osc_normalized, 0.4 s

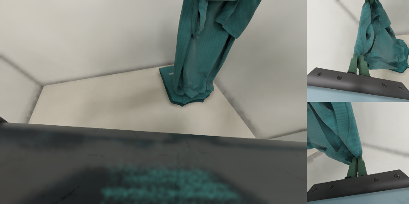R 666 -295 1336, 77 -7 -63, 63 23 74, 5. L 595 -99 1336, 77 -26 -58, -64 -23 -74, 7. Base. Camera 141 5 1374, 53 4 -85, 7 -100 0

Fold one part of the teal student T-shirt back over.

[0.135, 0.043, -0.102, 0.013, -0.076, -0.023, 1.00, 0.128, 0.067, -0.103, 0.034, -0.080, 0.005, 0.89, 0.000, 0.000, 0.000]
